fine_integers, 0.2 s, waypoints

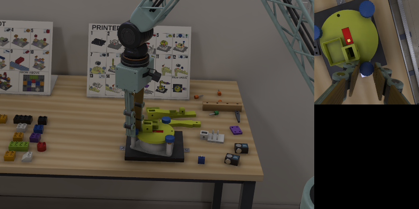R 641 -341 900, 0 0 -100, 42 91 0, 33. Base. Camera 579 1164 1813, -1 -88 -48, -100 -1 4
64113,-34103,90044,6739,30659,-63,3309,0,0,0

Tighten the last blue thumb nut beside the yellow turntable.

64114,-34094,90048,6838,30638,-68,4011,1,0,0
